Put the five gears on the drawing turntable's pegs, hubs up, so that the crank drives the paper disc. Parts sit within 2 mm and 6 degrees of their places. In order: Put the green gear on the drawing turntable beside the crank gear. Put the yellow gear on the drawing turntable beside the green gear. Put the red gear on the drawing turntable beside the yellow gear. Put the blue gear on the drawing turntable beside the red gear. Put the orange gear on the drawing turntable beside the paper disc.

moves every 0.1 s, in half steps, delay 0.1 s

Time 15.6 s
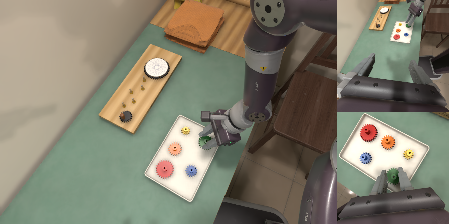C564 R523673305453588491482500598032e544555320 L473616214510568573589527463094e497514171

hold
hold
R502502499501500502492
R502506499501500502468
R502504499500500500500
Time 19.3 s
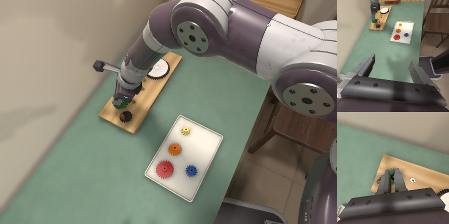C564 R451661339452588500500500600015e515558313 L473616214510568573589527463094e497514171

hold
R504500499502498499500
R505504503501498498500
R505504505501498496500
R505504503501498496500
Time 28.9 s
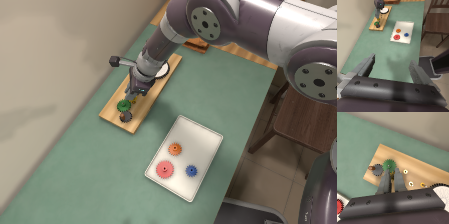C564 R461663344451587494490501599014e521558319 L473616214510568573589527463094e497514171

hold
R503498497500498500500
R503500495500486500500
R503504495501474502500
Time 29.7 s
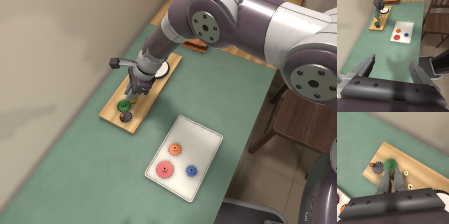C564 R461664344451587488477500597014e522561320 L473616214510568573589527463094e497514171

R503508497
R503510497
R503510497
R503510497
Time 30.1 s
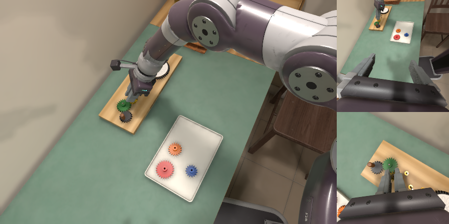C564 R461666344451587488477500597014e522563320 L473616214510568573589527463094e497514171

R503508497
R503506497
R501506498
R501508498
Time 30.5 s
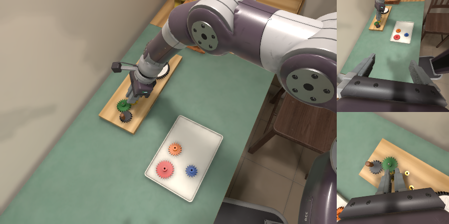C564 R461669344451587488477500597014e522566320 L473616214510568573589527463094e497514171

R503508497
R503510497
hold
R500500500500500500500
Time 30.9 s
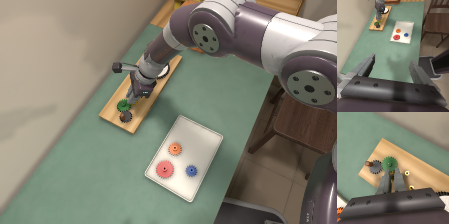C564 R461669344451586488477500597014e522567320 L473616213509568573589527463094e497514171

R502500499
hold
hold
hold
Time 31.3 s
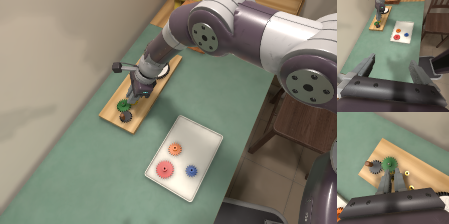C564 R461669344451586488477500597014e522566320 L473616213510568573589527463094e497514171

hold
R501498498
R501494498
R501490498
R501490498500494500500
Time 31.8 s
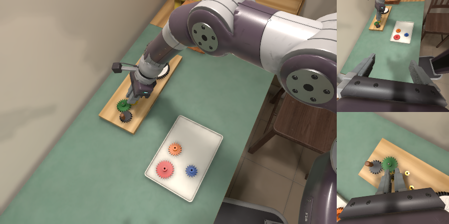C564 R461669344451586488477500597014e522566320 L473616214510568573589527463094e497514171

R501494498500486500500
R501496496498484501500
R501498498500486500500
R501502498501492502500
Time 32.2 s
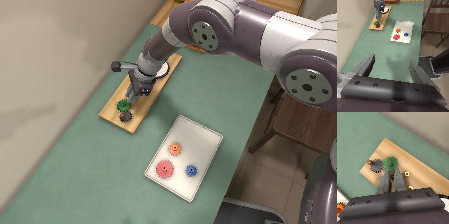C564 R461668344453587484469501595014e522566321 L473616214510568573589527463094e497514171

R501504498
R501504498
R501504498
R501504498
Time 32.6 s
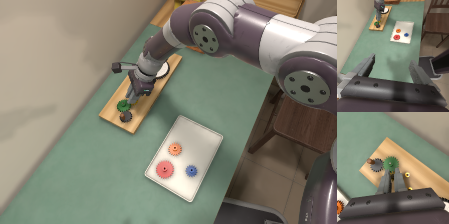C564 R462669343453586483466500594014e522568321 L473616214510568573589527463094e497514171

R501508498
R501510498
R501512498
R500500500500500500500
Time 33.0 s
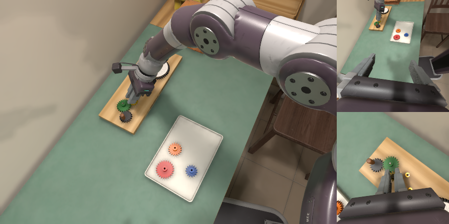C564 R462669343452586483466500594014e522569321 L473616213509568573589527463094e497514171

hold
hold
hold
hold
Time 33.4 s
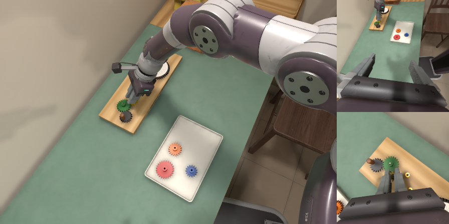C564 R462669343452586482466500594014e522569321 L473616213510568573589527463094e497514171

hold
R501500498
R501496498500500500500
R501492498
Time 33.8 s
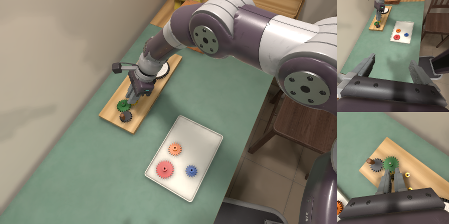C564 R462669343452586482466500594014e522568321 L473616214510568573589527463094e497514171

R501490498500504500500
R501492498500512500500
R502496499500512500500
R501502498500506500500
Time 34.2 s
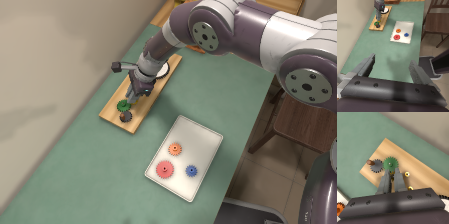C564 R461668344452586485471500596014e522566321 L473616214510568573589527463094e497514171

R501504498
R501504498
R501504498
R501506498
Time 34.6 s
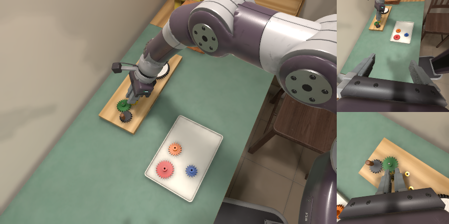C564 R461669344452586486472500596014e522567321 L473616214510568573589527463094e497514171

R501508498
R501512498
hold
R500500500
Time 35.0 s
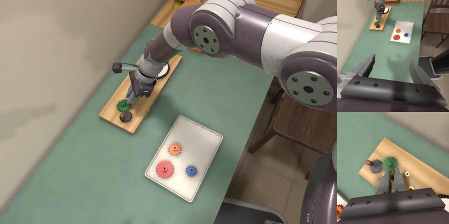C564 R461669344451586486472500596014e522568321 L473616213509567573589527463094e497514171

hold
hold
hold
hold
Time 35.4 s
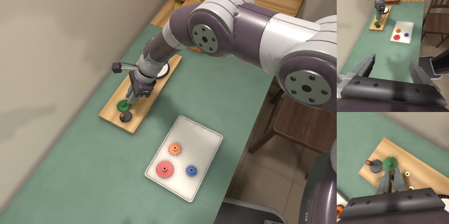C564 R461669344452586485472501596014e522567321 L473616214510568573589527463094e497514171

hold
R501498498
R501492498
R501490498500502500500
R501490498500508500500
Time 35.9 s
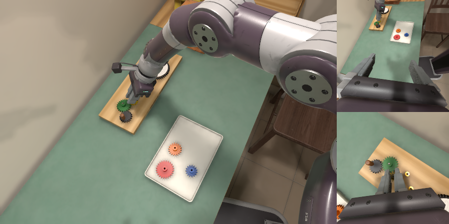C564 R461669344452586486472500596014e522567321 L473616214510568573589527463094e497514171

R502494499500514500500
R502496499500516500500
R502498499500516500500
R502502499
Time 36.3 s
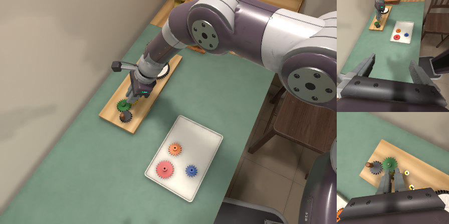C564 R461668344451586491482500598014e521564320 L473616214510568573589527463094e497514171

R504504499
R503504497
R501504498
R501504498
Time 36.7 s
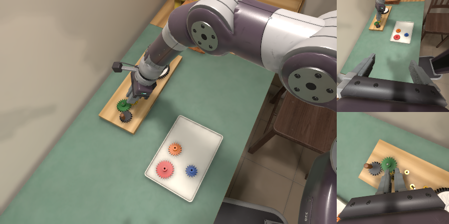C564 R461669344450586492484500599014e521565319 L473616214510568573589527463094e497514171

R503506497
R504510499
R504512499
R500500500500500500500
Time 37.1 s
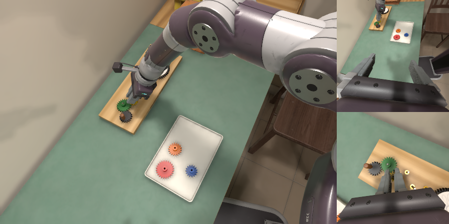C564 R461669344450586492484500599014e521566320 L473616213509568573589527463094e497514171

R502500499
hold
hold
hold
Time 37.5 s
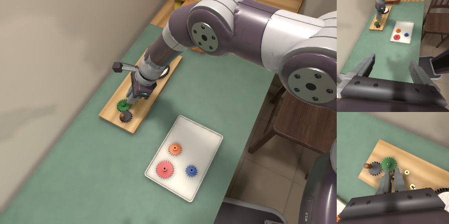C564 R461669344450586492484500599014e521565320 L473616214510568573589527463094e497514171

hold
hold
R503496497
R503492497
R501490498499498498500
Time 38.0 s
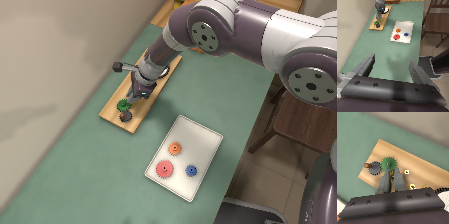C564 R461669344450586492484500599014e521565320 L473616213510568573589527463094e497514171

R503492497499490498500
R503494497500482500500
R503496495501478502500
R503498495501478502500
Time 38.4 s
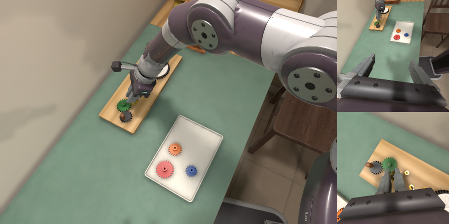C564 R461668344451587488477501597014e522565320 L473616214510568573589527463094e497514171

R501498496500480500500
R501498496500484500500
R501502496501490502500
R501504498
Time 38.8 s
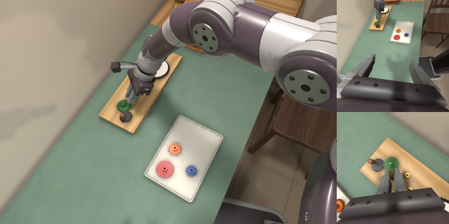C564 R462668343454587481463501593014e522568321 L473616214510568573589527463094e497514171

R501504498500500500500
R501504498
R501504498
R501506498
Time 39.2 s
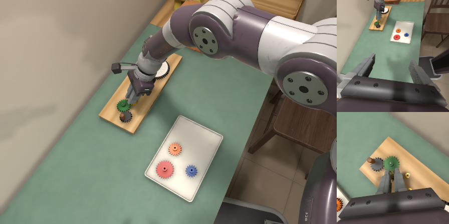C564 R462669343454586481462500592014e522569321 L473616214510568573589527463094e497514171

R501508498
R501510498
hold
R500500500
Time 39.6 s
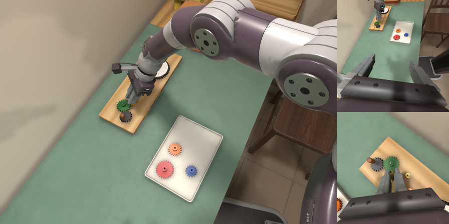C564 R462669343453586481462500592014e523570321 L473616213510568573589527463094e497514171

hold
R501500498
hold
hold
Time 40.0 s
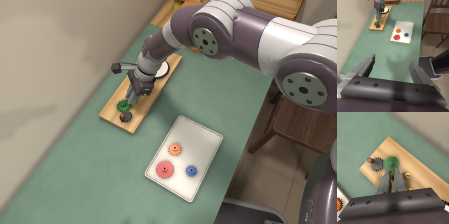C564 R462669343454586481462500592014e523570321 L473616214510568573589527463094e497514171

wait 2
R501502498
R501504498
R501506498
R501508498
hold
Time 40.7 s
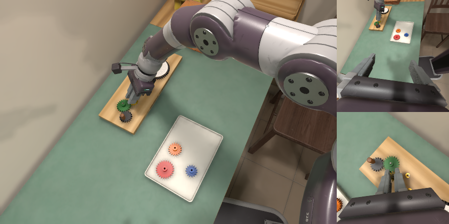C564 R462669343453586481462500592014e523570321 L473616213509568573589527463094e497514171

R501510498
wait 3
R501512498
R501514498
R501516498
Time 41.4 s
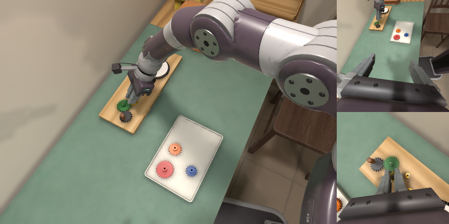C564 R462669343453586481462500592014e523570321 L473616213510568573589527463094e497514171

R501516498
R501514498
hold
hold
R500500500500500500500
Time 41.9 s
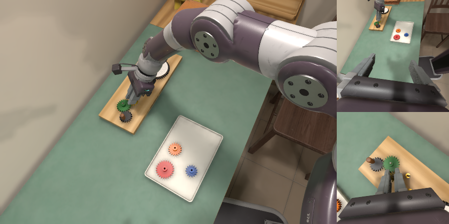C564 R461670343453586481462500592014e523571321 L473616213510567573589527463094e496514171

hold
hold
hold
R502498499500500500500
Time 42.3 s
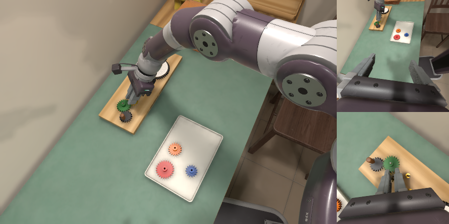C564 R461670343453586480462501592014e523571321 L473616213510568573589527463094e497514171

hold
hold
hold
hold
hold
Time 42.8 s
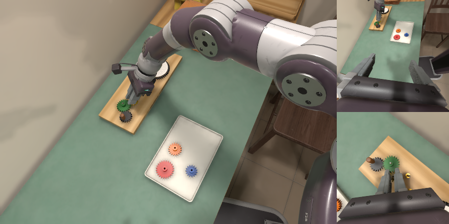C564 R462670343454586480462501592014e523571321 L473616213510568573589527463094e497514171

hold
hold
R501498498500500500510
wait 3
R504496499
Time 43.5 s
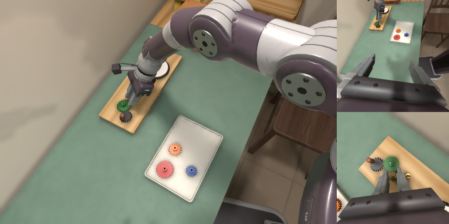C564 R461670343454586480462501592024e523571321 L473616214510568573589527463094e497514171

R503494497
R503490495
R506482486
R515472471
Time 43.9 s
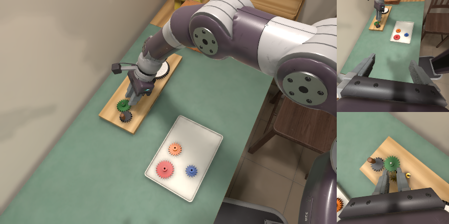C564 R462669343454586480462501592024e523570321 L473616214510568573589527463094e497514171

R526474445
R538482421
R545490409502498499500
R547494406501496498504
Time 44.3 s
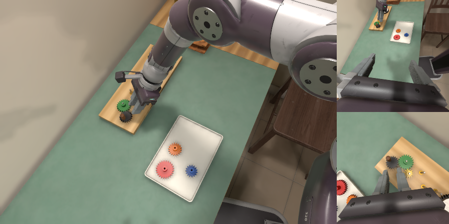C564 R467665330453586480462500592024e521558318 L473616214510568573589527463094e497514171

R549498406499494498500
R547500406498494501506
R547502406498494501500
R546504404498494501500
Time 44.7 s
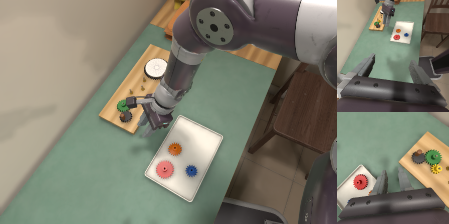C564 R476664310453586479459500591031e521550310 L473616213510568573589527463094e497514171

R545506407498494501500
R542510414500494500500
R539516423
R534522435
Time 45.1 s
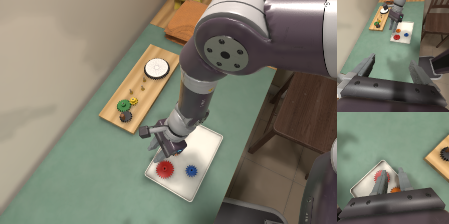C564 R485667290454586477455499589031e522549299 L473616213510568573589527463094e497514171

R523528456
R512532476
R507528490
R503516497
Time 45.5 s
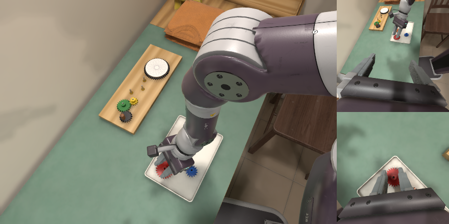C564 R488673282454586477455500589031e521554293 L473616213510568573589527463094e497514171

R504508499
hold
hold
hold
hold
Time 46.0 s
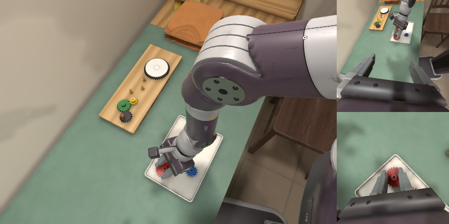C564 R489675282454586477455500589031e521557292 L473616213510568573589527463094e497514171

hold
R501498502
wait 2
R502496501500500500493
R503494503500500500469
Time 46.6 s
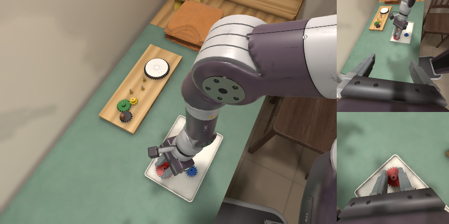C564 R488675282454586477455500589027e521557293 L473616213510568573589527463094e497514171

R503496503
hold
R502498499
R502496499
R501486502
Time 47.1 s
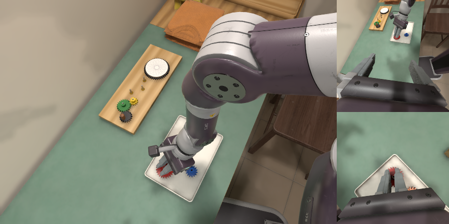C564 R489674282454586477455500589015e521556293 L473616213510568573589527463094e497514171

R498474509
R489460528
R477452550500502500500
R468456571499508498500
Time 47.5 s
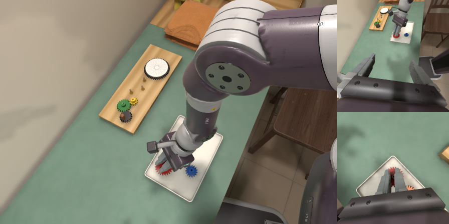C564 R487669285454586477455500589015e522552295 L473616213510567573589527463094e497514171

R461464583500516500500
R459474590500524500500
R457480593500530500500
R459484592501534502500
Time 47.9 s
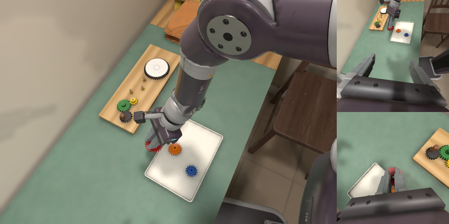C564 R479661305452586483468501595015e523545305 L473616213510568573589527463094e497514171

R461488592502536501500
R459492592502534501500
R460494594502534499500
R460498594502530499500
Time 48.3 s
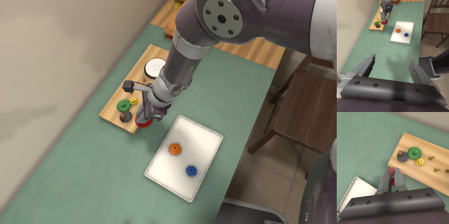C564 R471659323449586494489501599015e523547310 L473616213509568573589527463094e497514171

R459502592502524501500
R461504583501516502500
R464506572501510502500
R472508557
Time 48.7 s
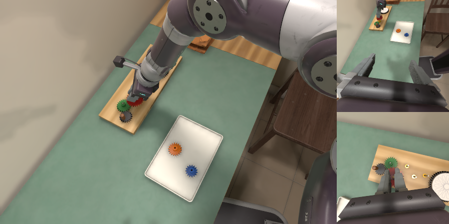C564 R463660343449586503507501600015e521553317 L473616214509568573589527463094e497514171

R479508545
R487506528
R494506514
hold
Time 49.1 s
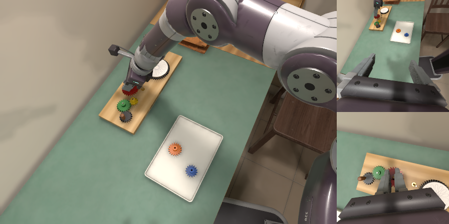C564 R458662354449586504509501600015e521560320 L473616214509568573589527463094e497514171

hold
R501498498
hold
hold
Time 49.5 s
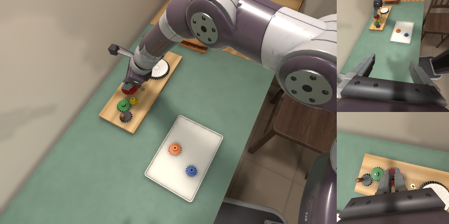C564 R458663355449586504509500600015e521562320 L473616214510568573589527463094e497514171

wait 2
R503498495
hold
R503496495
hold
